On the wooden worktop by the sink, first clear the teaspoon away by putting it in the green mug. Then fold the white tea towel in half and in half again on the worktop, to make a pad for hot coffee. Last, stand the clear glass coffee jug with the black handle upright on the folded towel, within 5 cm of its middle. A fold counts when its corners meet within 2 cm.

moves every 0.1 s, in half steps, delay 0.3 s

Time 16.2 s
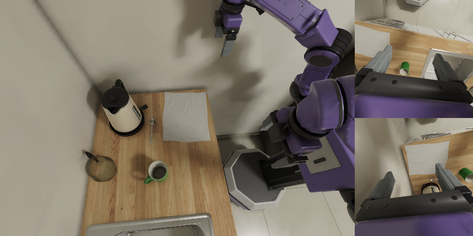C562 R541609385500600500510500400094e613589358 L563611288500600500510500400094e621590238

hold
R500506500 L500506500
R500518500e500518500 L500518500e500518500
R500536500e500536500 L500536500e500536500
R500554500e501552498 L500554500e501552498
R500564500e502556494 L500564500e500558494
R500566500e502556494 L500566500e500558494
R501560498e501556496 L501560498e499556496
R501554498e500554500 L501554498e500554500
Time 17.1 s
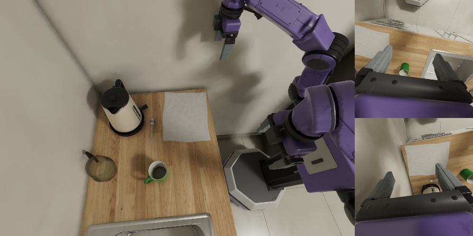C562 R541614385500600500510500400094e613593357 L563616288500600500509500400094e621595237

R500542500e498554506 L500544500e500552506
R500528500e497542509 Le501540509
hold
hold
R502500501
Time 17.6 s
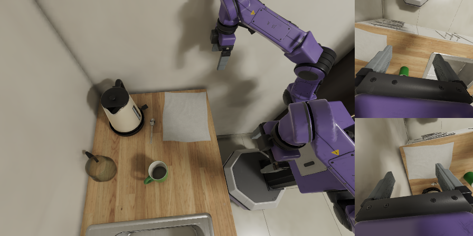C562 R541626385500600500510500400094e613604357 L563628288500600500510500400094e621606237

hold
hold
hold
hold
R498504499500494500500
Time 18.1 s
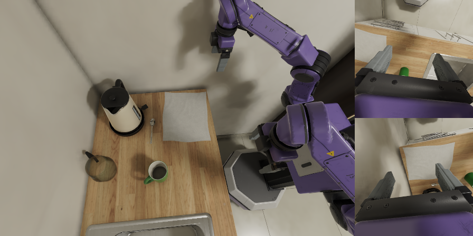C562 R541628385500600500510500400094e613608358 L563630288500600500510500400094e621609238

R492512499501482498500
R484524499501466496500
R473538497503450492500
R464550494501432492500
R456560492501416492500
R451570488499400491500
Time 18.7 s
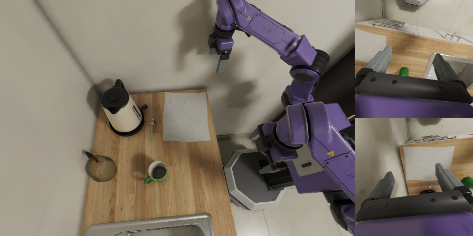C562 R540630385501600500521500402094e612608358 L563630288500600500510500400094e621609238

R445578481496386492500
R439586475494372494500
R433592467491360497500
R429594459489350501500
R426594450485344506500
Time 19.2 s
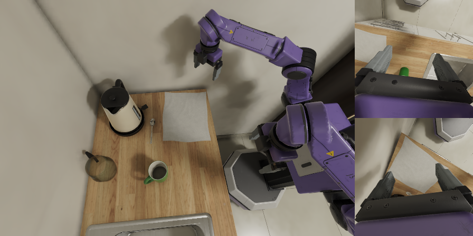C562 R530644382507600503576497435094e607610363 L563630288500600500510500400094e621609238

R425588441484338511500
R424582430482336517500
R423574423481336525500
R424562417481338532500
R425548416482342540500
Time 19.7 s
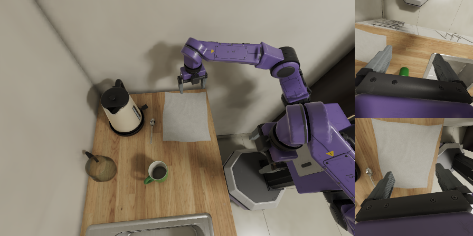C562 R516663373504600500593497537094e598616370 L563630288500600500510500400094e621609238

R429532417484350547500
R430516419484360554500
R435502425486372559500
R438488433489384564500
R441478442492396567500
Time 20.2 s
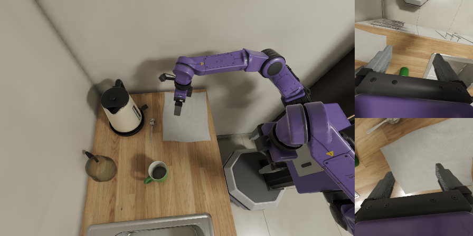C562 R501674357488598483505518598094e591624378 L563630288500600500510500400094e621609238

R446470452495410566500
R451464462496424562500e490528537
R459462471498436556500e491528533
R465464480500450551500
R470468488500460542500
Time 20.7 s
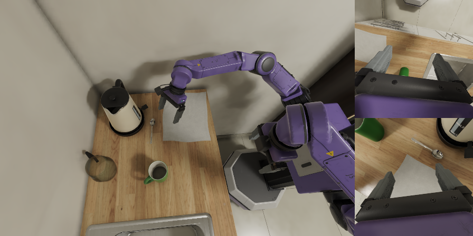C562 R489671344470587460429507570094e587630384 L563630288500600500510500400094e621609238

R478474490501472534500
R485480495501482523500
hold
hold
R500500500
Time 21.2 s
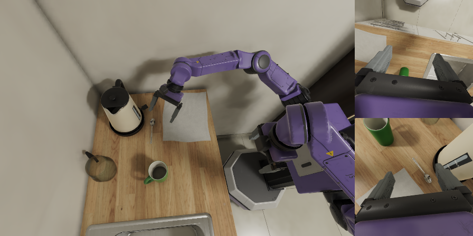C562 R482664340459575449412481543094e585634389 L563630288500600500510500400094e621609238

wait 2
R497508501500500500460
R492518499500500500460
R484536499500498500460
R476552496500500500469
R468568495
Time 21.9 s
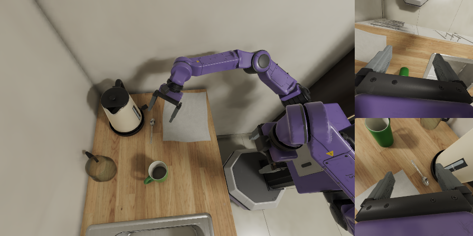C562 R481664340457574448412478541093e585635390 L563630288500600500510500400094e621609238

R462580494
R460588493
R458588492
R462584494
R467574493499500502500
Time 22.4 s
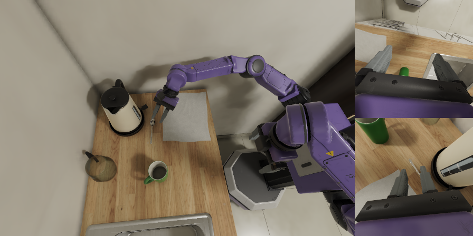C562 R476674340457574448411478541030e581641388 L563630288500600500510500400094e621609238

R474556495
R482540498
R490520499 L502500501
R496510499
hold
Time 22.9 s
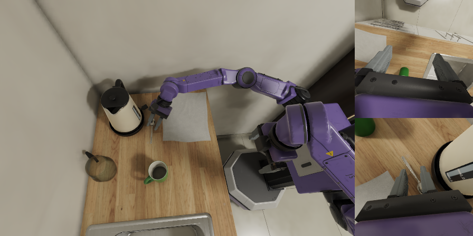C562 R469691338457574447411478541030e575652382 L563630288500600500510500400094e621609238

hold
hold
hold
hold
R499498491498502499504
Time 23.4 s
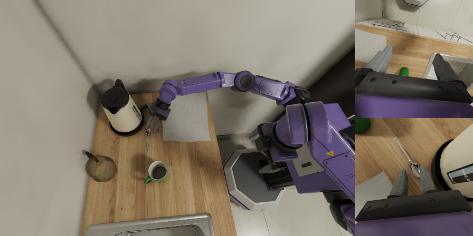C562 R468694338457573447412477541030e574655380 L563630288500600500510500400094e621609238

R496496480494504500500
R491494459489508501500
R485494444484510503500
R481498432482512504500
R477500431482514504500
R479504444484512503500
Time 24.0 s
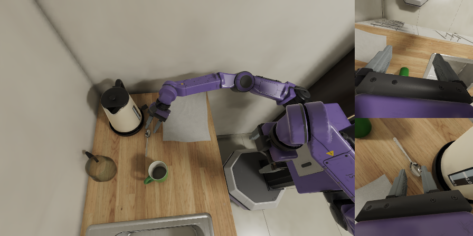C562 R467693335456572446412479543034e574655380 L563630288500600500510500400094e621609238

R482502458489510502500
R489502477
hold
hold
hold
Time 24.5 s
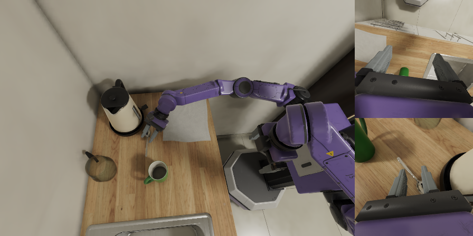C562 R463693323450565442417482552034e573659373 L563630288500600500510500400094e621609238

hold
R501502498
R499506496498502499500
R499508496498504499500
R500512494
R500512494499504502500
R499510496499504502500
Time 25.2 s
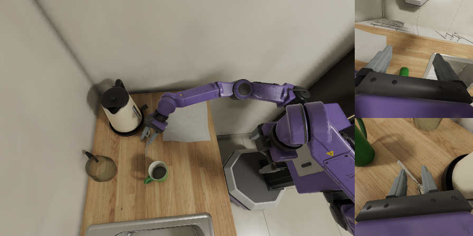C562 R462694322449564442418483554034e572660372 L563630288500600500509500400094e621609238

R499508497
R500506500
R500508500
R500508500
R500508500
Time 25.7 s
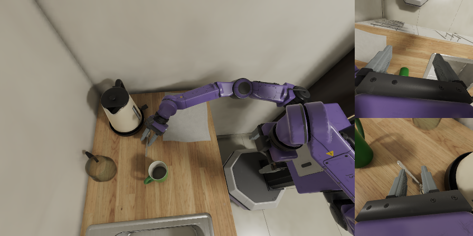C562 R462696321447563443419483556034e572659373 L563630288500600500510500400094e621609238

R500506500
R500506500
R500506500
R500508500
R501508498
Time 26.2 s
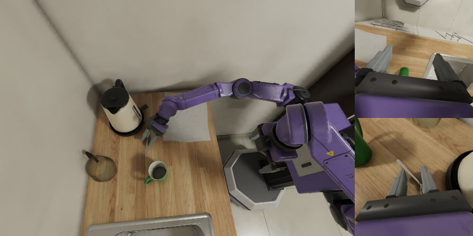C562 R462698321447563443419483557034e572660374 L563630288500600500510500400094e621609238

R502508501
R502506501
R500506500
R500508500
R500510500
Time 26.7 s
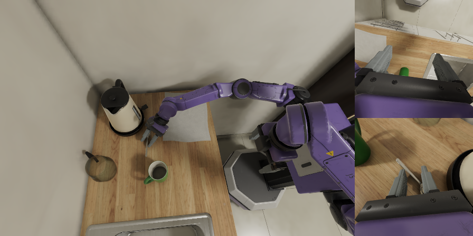C562 R462699320447563443419483557034e572661374 L563630288500600500510500400094e621609238

R500500500
hold
hold
hold
hold
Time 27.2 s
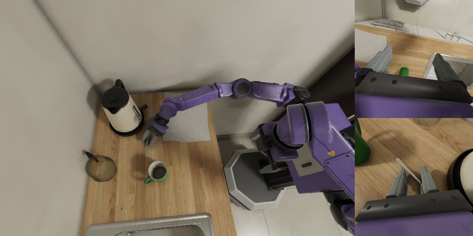C562 R462699320446562443420483557034e572661374 L564630288500600500510500400094e621609238

hold
R500502500
R499504497500500500487
R499506497
R497506497500500500487
hold
R497504497500500500490
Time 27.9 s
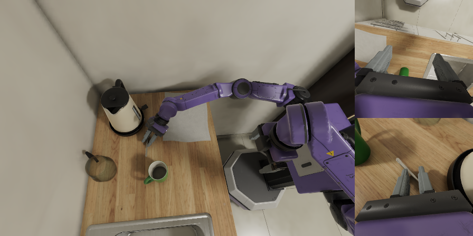C562 R462700320447563443419483557021e572661374 L564630288500600500509500400094e621609238

hold
hold
R499502497
hold
hold
hold
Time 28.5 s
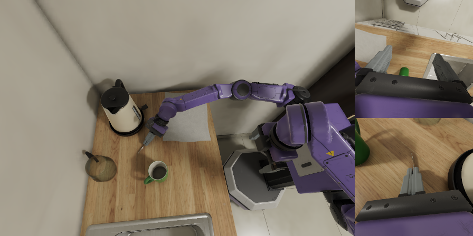C562 R462700320447563443419483557002e572662373 L564630288500600500510500400094e621609238

R502494501 L493504502508500494460
R506482502 L486506504517498487460
R514462503500498500500 L473512506534496475460
R525440502498494499500 L461516508550492464460
R539418496493486502500 L450520511567492453468
R549402491489478502500 L444522511577490446500
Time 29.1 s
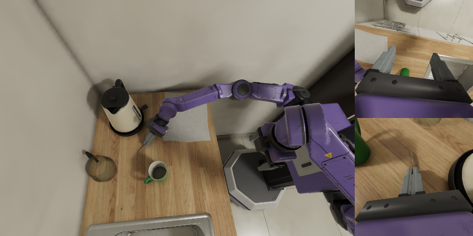C562 R462699320447563443419483557002e572661373 L563630289503600503510503401064e620610237

R560390484486470504500 L437520512582490443500
R568382481484464503500 L433516511583488442500
R573378476482460504500 L432512509584488440500
R579380474482458504500 L430510506584488440500
R582384469479456506500 L429508503584490440500
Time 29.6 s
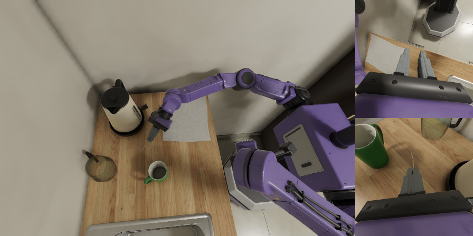C562 R469683319452559435415484549002e575652382 L553634291531583546522541411022e606621232

R587388462479456506500 L425506502586490440500
R592390459477454505500 L427500503586490440500
R595392456477452505500 L431494504586488440500
R595392456477452507500 L435484505584488440500
R595394456477452507500e495498484 L437480504584488440500
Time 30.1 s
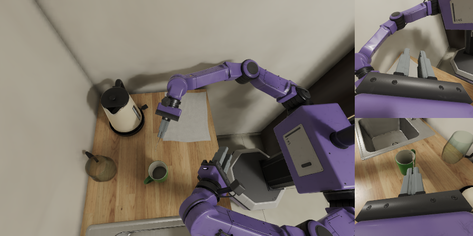C562 R485660313471548417404486526002e579647388 L539636292550525583552568448022e591643230

R590400459477454505500e495502477 L437476504584490440500
R582410464480458504500e493502470 L438478502584490440500
R567428472484466503500 L440480503578490444500
R549448481489476502500 L447484501570490448500
R529470489493486502500 L460488501556492460500
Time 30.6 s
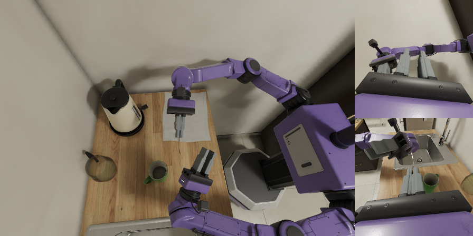C562 R504638305498534406402483496002e579645387 L525633293539455580582557492022e586662230

L471492499539494471500
L483496501522496484500
hold
L498498499503500497500
hold
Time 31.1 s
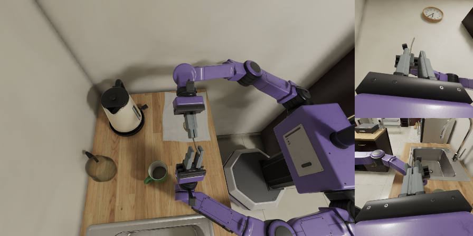C562 R513628301513527405404481481002e578644383 L515630293513415550596524517022e585673231

L502500501
hold
R501502498
R499508496
R499516489
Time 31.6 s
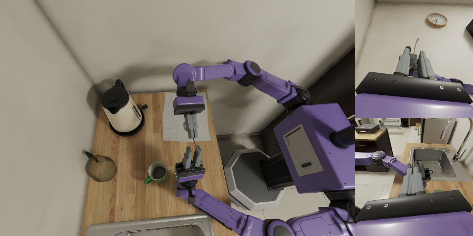C562 R513628301513526404404481481002e578644383 L514630293509412547596520519022e585674231

R497528484
R498532482
R497530484
R497518490
R499510496
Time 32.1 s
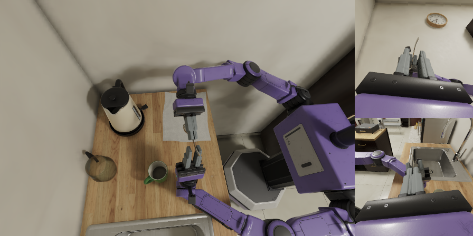C562 R513630299513526404404481481002e578645383 L514630293509412547596520519022e585674231

hold
hold
R500500500
L500500500500500500478
hold
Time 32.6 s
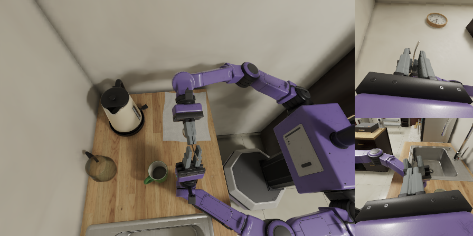C562 R513634297513526404404481481002e577647383 L514630293509412547596520519022e585674231

hold
hold
hold
hold
R502500501498500499518
hold
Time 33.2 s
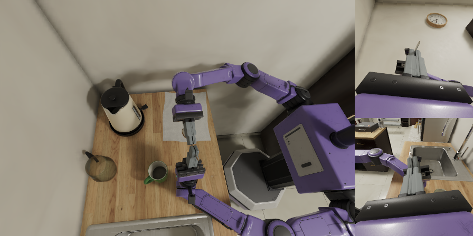C562 R513634297513526405404480481002e577647383 L514630293509412547596520518001e585674231

R500500500
hold
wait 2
R501496504
R501490511
R500482519503502503500 L499500502497498501500
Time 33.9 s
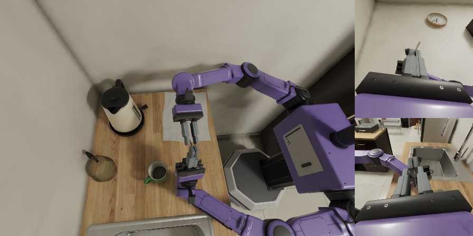C562 R513634297514526404404480481020e577647384 L514630293509412547596520519001e585674231

R500478525507504504500 L498506506495496503500
R499484527515510511500 L494516513484492505500
R498496525527520520500 L487530521471488509500
R495510520540528531500 L479546531456482512500
R493524515552538541500 L472560539442476516500
